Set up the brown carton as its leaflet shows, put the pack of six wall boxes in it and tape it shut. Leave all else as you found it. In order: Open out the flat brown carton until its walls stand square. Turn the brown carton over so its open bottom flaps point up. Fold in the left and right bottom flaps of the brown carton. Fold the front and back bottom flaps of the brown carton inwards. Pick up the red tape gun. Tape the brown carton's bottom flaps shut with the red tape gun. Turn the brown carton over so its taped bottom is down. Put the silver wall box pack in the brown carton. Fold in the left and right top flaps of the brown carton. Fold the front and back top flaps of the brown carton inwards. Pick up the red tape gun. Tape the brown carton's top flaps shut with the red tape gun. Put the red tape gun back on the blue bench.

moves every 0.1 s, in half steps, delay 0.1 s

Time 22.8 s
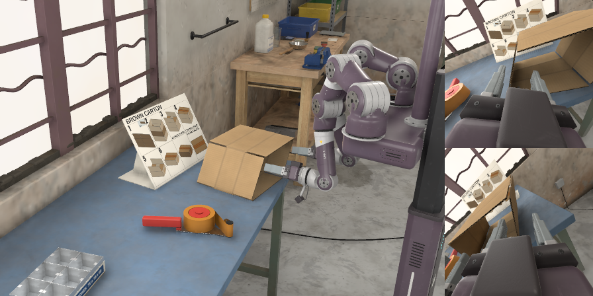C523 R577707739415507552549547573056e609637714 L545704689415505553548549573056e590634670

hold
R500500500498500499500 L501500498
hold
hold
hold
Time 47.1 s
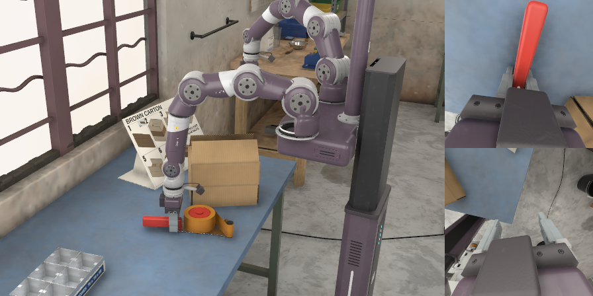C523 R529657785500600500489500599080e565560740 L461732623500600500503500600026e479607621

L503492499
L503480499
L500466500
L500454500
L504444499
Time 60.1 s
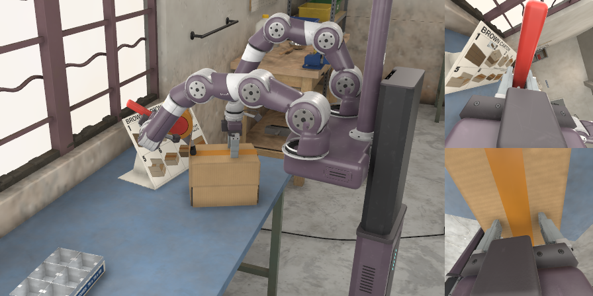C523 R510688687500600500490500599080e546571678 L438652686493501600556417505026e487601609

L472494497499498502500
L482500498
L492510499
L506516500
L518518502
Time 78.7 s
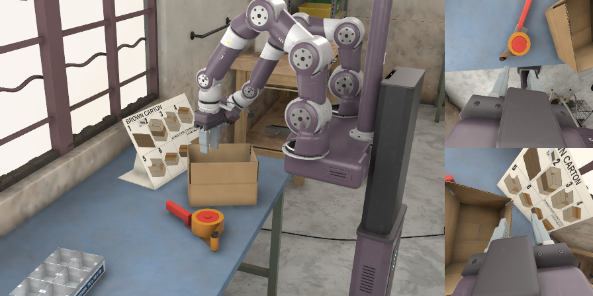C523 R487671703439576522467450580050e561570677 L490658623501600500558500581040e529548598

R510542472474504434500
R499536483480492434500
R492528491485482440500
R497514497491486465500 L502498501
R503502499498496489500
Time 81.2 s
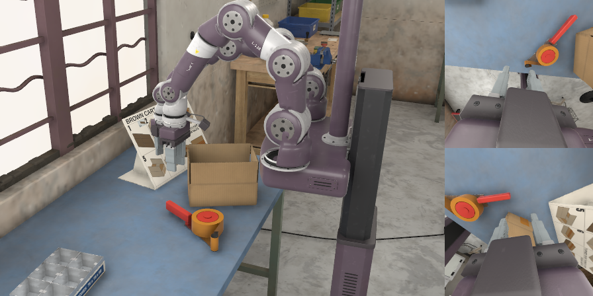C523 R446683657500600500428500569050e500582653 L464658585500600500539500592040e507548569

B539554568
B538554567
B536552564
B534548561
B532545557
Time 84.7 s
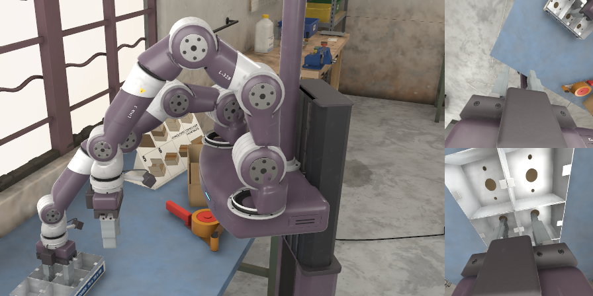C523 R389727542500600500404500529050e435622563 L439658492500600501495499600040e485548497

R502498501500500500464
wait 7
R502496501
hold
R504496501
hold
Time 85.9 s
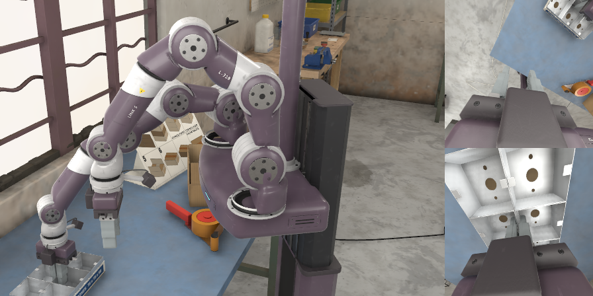C523 R389727542500600500404500529007e435621563 L439658492500600501495499600040e485548497

hold
R502486501
R501470503
R497440501
R501412503500502500500
R508392503504512501500
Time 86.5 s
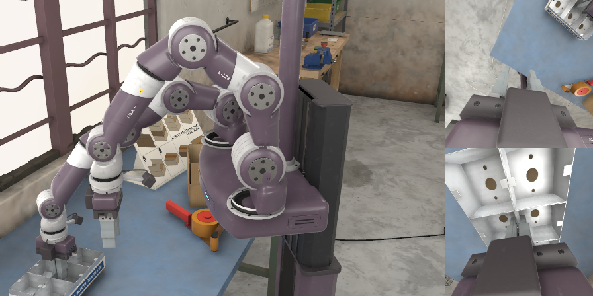C523 R389721543500600500404500529007e435615564 L439658492500600501495499600040e485548497

R511380504508522501500
R521378507508526501500
R529380508508524501500
R540388512508526501500
R550390515509530503500
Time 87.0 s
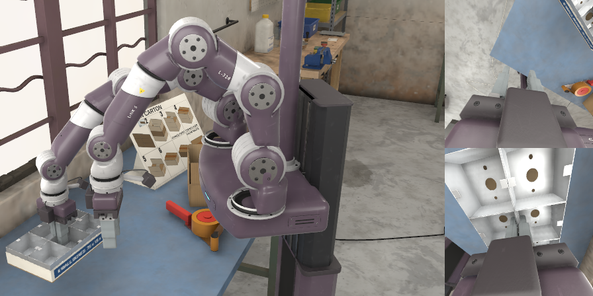C523 R393691544499600506412496547007e441588564 L439658492500600501495499600040e485548497

R561400521510536508500
R564412524512540508500
R543446517509526505500
R514480507
hold
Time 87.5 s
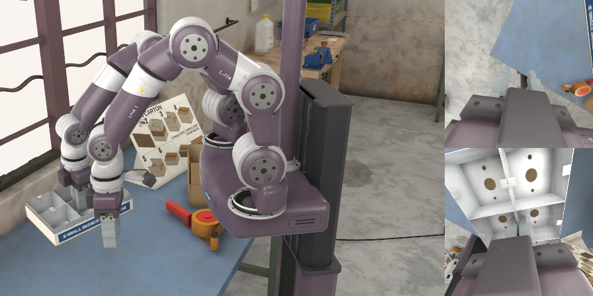C523 R407669549496599515431486571007e455567567 L440658492500600501495499600040e485548497

hold
R502492501
hold
R506490500
R506490500
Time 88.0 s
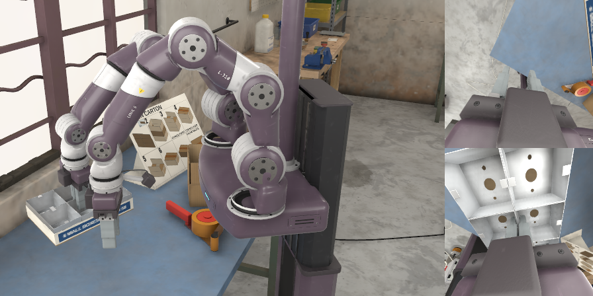C523 R406669549496599516431486571007e455567567 L439658492500600501495499600040e485548497

hold
hold
hold
hold
R504494501 B499499498
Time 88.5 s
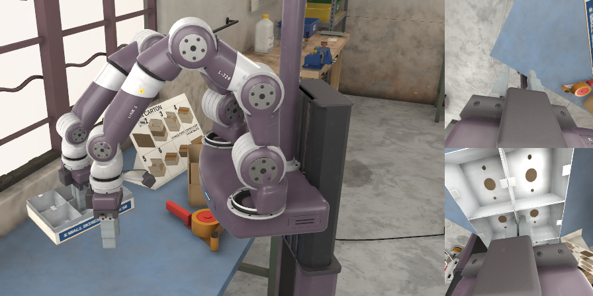C523 R407668549496599516431486571007e455567567 L439658492500600501495499600040e485548497

B495494492
B488486482
B482478472
B476472463
B470466455
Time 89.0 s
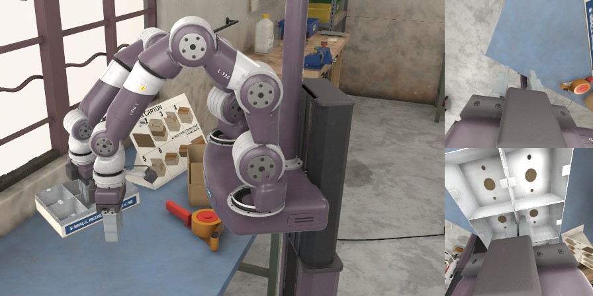C523 R410669561497599516435486575007e460566577 L440658502500600501500499600040e486548506

B466461449
B461456442
B458454438
B456453435
B455451434
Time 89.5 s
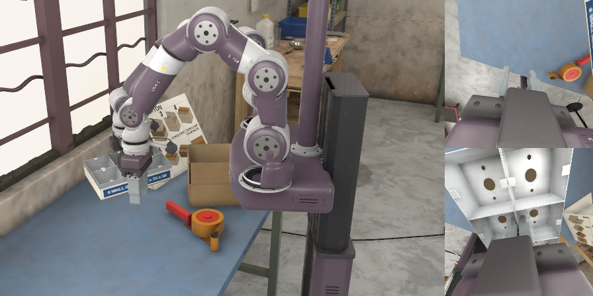C523 R429669604500599516450486585007e484566615 L447658541501600501518499598040e494548540

B455451433
B456452435
B459454438
B462458443
B466462448
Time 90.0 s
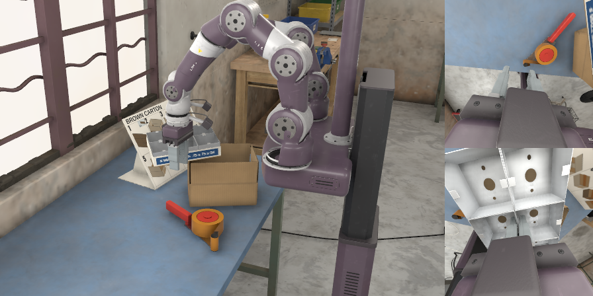C523 R467669657504599516473486595007e521566653 L468658591500600500542500591040e513548578

B471468457
B476473465
B484481475
B490488484
hold
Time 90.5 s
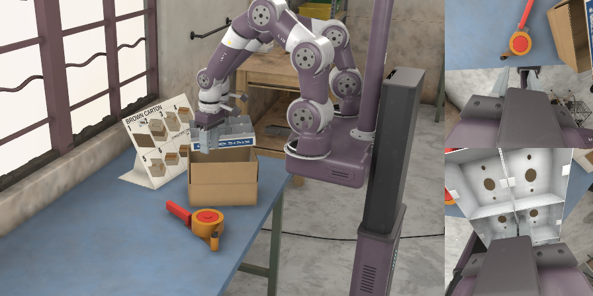C523 R501668687506599515490486599007e549567671 L491658622500600500558500582040e529548598

hold
hold
hold
hold
hold
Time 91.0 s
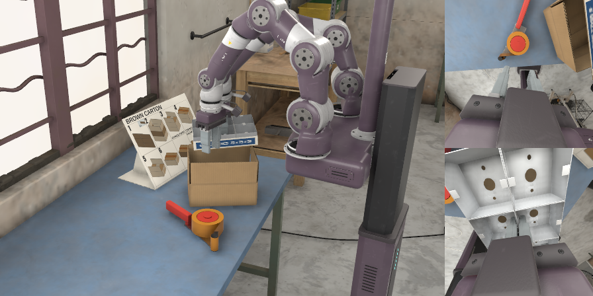C523 R502669688507599515491486599007e551567672 L491658624501600500558499581040e530548599

hold
hold
hold
R496526492
R494556487
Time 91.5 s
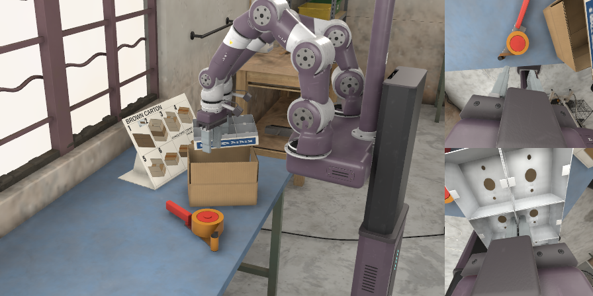C523 R503669688507599515491486599007e551567672 L492658624501600500558500581040e530548599

R497552490
R499532496500498500500
R498516493
R494508487
R496508492492500504500
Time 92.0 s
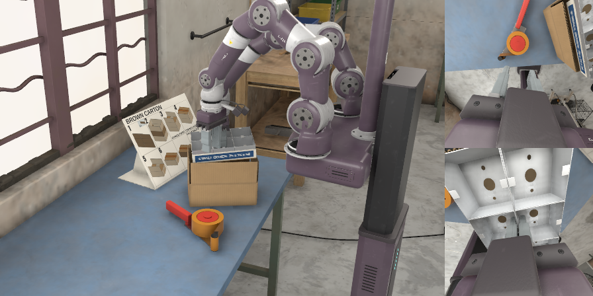C523 R501681686507599515490486599007e546575671 L492658624501600500558499581040e530548599

R502514501484500509500
R506518506482500511500
R506520506482500509500
R505534504488500504500
R504550501
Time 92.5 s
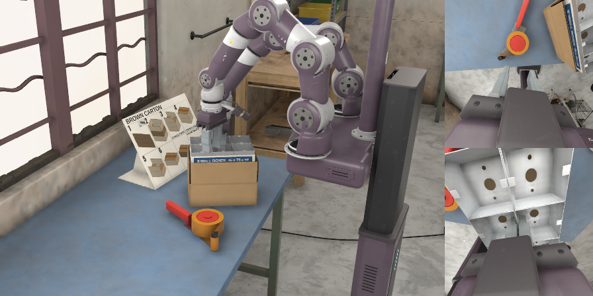C523 R500687686500600502491498600007e546577676 L492658624501600500558499581040e530548599

R503566499
R503578499
R504580499
R504576499
R503564499
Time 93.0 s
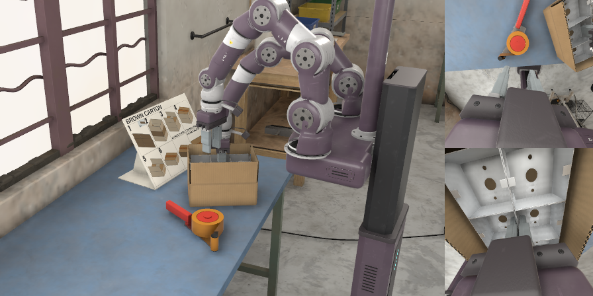C523 R500708686500600500491500600007e540593678 L492658624500600500558499581040e531548599

R503552499
R503538499
R503530499
R503520499
R503516499500500500533
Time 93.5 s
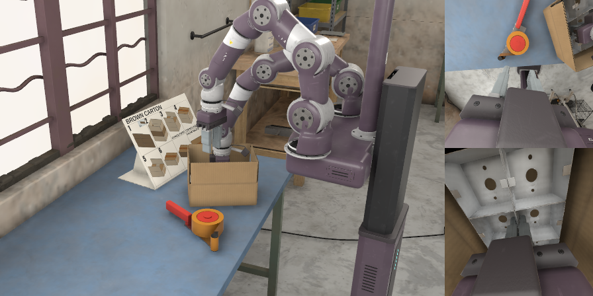C523 R500723686500600500491500600007e537606678 L492658624500600500558499581040e531548599

R503506499
hold
hold
R502500501
hold
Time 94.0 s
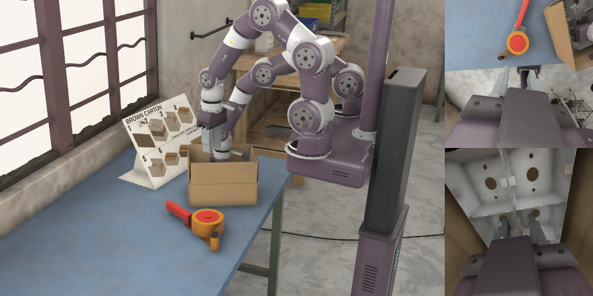C523 R500725686500600500491500600040e536609679 L492658624501600500558499581040e530548599

hold
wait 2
R500500500
R499500502
hold
hold
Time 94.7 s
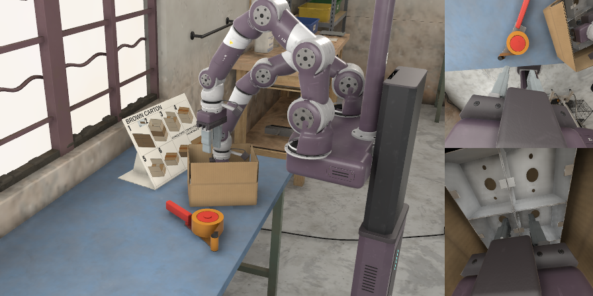C523 R500726686500600500491500600040e536609679 L492658624501600500558499581040e530548599

hold
R503458499
R502416501500500500540
R501394509500500500540
R501392522500500500540
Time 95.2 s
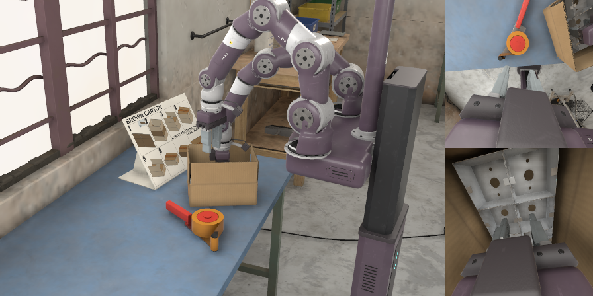C523 R500714687500600500491500600061e538601678 L492658624501600500558499581040e530548599

R498400535501500498518
R498420542
R498450535
hold
R504496476500500500500
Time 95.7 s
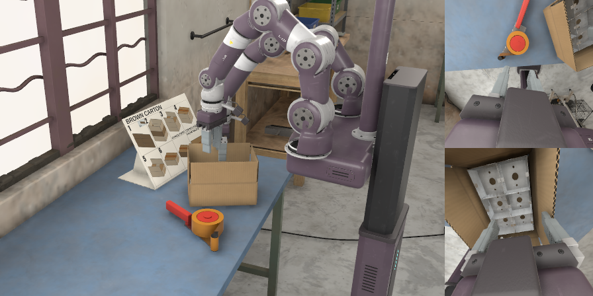C523 R499694695500600500490500600094e543584682 L492658624501600500558499581040e530548599

R509498437
R512498422
R511496425 L501502504500504500540
R506498451 L491518539499522504540
R506494477 L482536578495542509540
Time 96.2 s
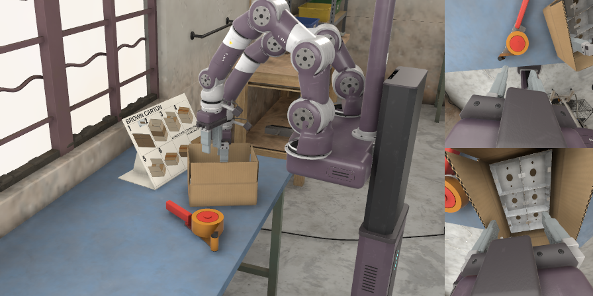C523 R501694679499600501491499600094e543581674 L491659625500600500561500579061e530548600

R501460503 L476546595494550511518
R505426523497500501500 L475546597496548511500
R548430531489500507500 L480544595496546511500
R591450535483500511500 L482544595496544511500
R614476539489504513500e586454532 L480544597498542512500e491532537
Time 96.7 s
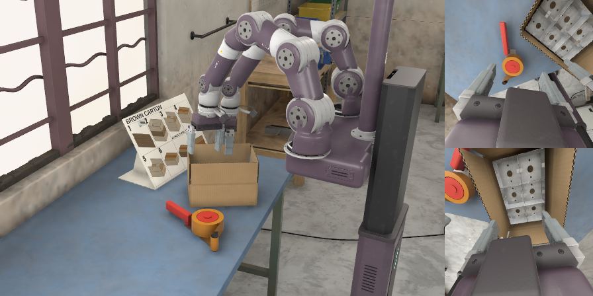C523 R508681683496600496490504599094e550571675 L485672651491599496589510545094e523561618

R621498541496506511500e552482516 L477546598498542512500e489568564
R615524539506502506500e564494518 L475548599496538511500e495540534
R602540535513496505500 L476546589499534510500
R565530520512496502500 L486530554497522508500
R523508506 L496506518501508504500
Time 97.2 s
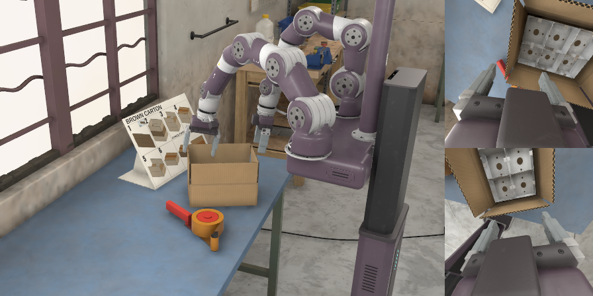C523 R537685693486599497491501600094e571565681 L479684676481598497597519511094e520579636

hold
hold
hold
hold
hold
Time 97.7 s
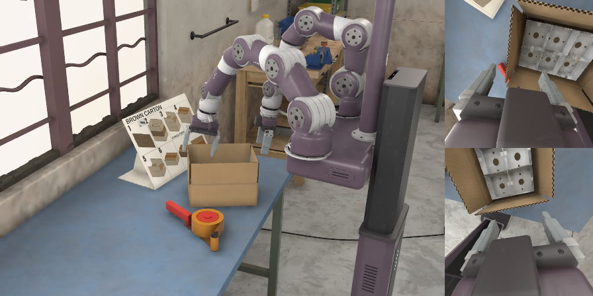C523 R538686693487599499491500600094e571565681 L478685677479598498597521509094e520581637

L503496497
hold
hold
hold
R501524496 L496524492
R503548492 L494548487
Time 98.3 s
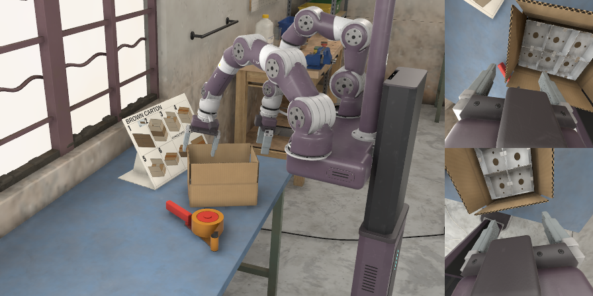C523 R538686693487599499491500600094e571565681 L479684677479598498597521509094e520581637

R503554492 L495554490
R499546496 L504548495
R481522494499500502500 L525526500
R460498493499500504500 L544506502
R454498493500500506500 L550500502501500496500
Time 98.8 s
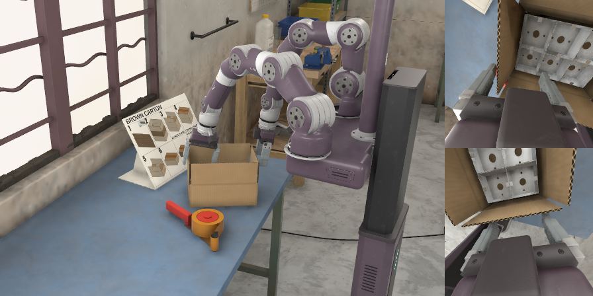C523 R536698692487599499490500600094e567576682 L480697675480598498597520510094e519589639

R451512494501500509500 L548504502501500492500
R453524495499500510500 L542506502503500486500
R463534496499500510500 L536506500502500482500
R478540497501500511500 L532506498500500481500
R491540497501500511500 L530508500500500481500
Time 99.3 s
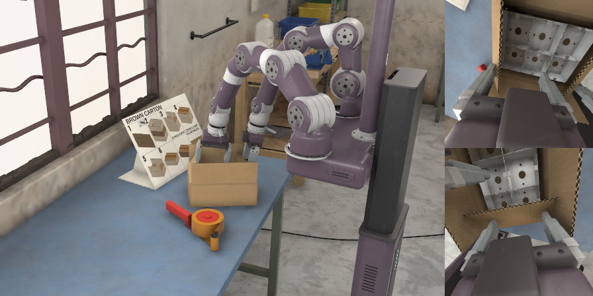C523 R524702691480598498490500599094e563583681 L491698677488599499599512510094e522587640

R501530498499500508500e506532502 L529514501501500484500
R509516499e496512507 L529522501502500488500
R511510499499500502500e499506504 L527530501
L523536500
L519538500
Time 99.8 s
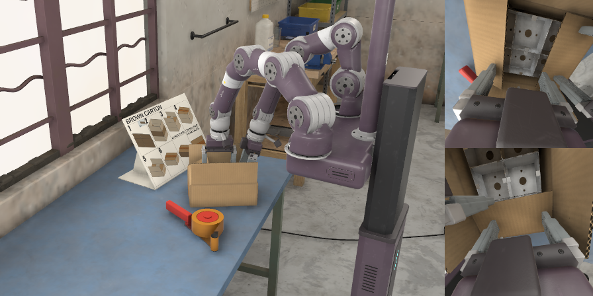C523 R522708691474596497490500599094e565590681 L498703677499600500599501510094e522590642

R509502499501500498460 L513534500
R513482500501500498460 L507524498e502526501
R511452504499500497460e500480500 L504516499e501522496
R507426511495500496460
R501408522489500494460
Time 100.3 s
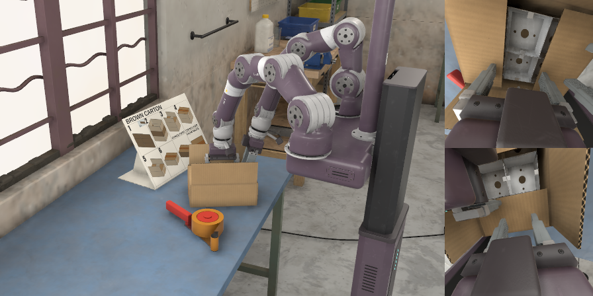C523 R523706691474597497490500599052e567586681 L501710678500600500599500510094e522597642

R495410539486500491500 L503504499
R488422559486500491500
R485450580486500491500
R486478590489500490500
R487512587492500493500
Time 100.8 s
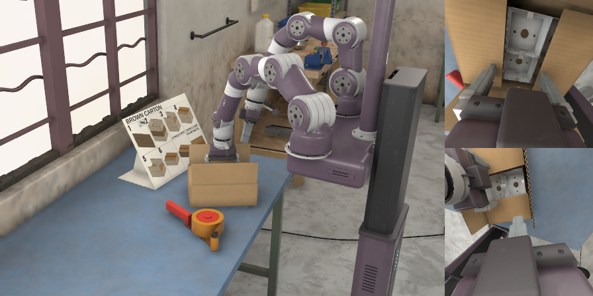C523 R521683705480597486490512599000e566571690 L501711678500600500599500510094e522597643

R489538568495500496500
R498554525
R504556482
R507530454
R508502439
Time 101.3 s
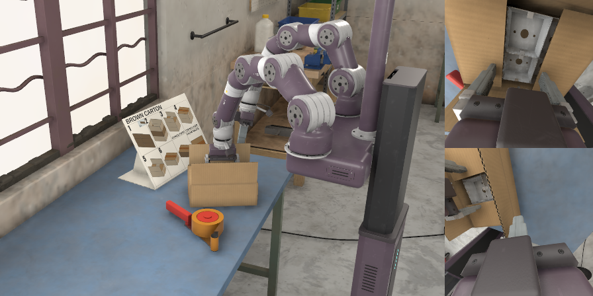C523 R519694717484597481490518598000e561582701 L501711678500600500599500510094e522597642

R508500439
R508512446
R505526453
R503540459 L501502498
R504546470
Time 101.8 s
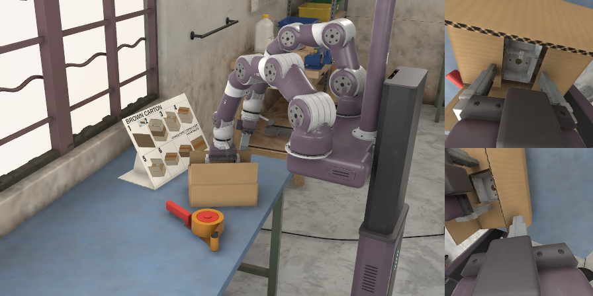C523 R520697703483597482490516598000e560581694 L501711678500600500600500510094e522597643

R504546482
R504542493
R503534499 L501496496
R502522501 L502456494
R501514503 L502414488
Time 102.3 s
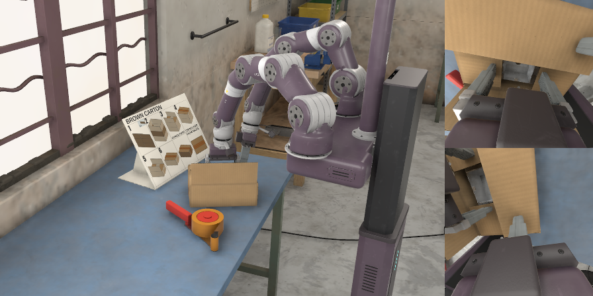C523 R520707699483597481491518598000e557590693 L501710678500600500600500510094e523597642

R501510503 L501396479504500501500
L504400463506500500500
L509416442511500499500
L516442423513500500500
L522484417515500501500
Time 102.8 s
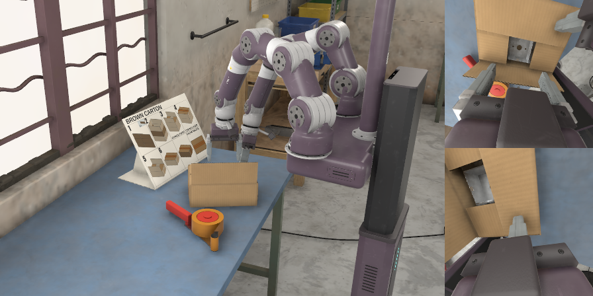C523 R520708699483597481491518598000e557591693 L502688671499600505600500510094e526573631

L522526423515500501500
L513554462510500501500
L506562506504500501500
L503536539
L498502556
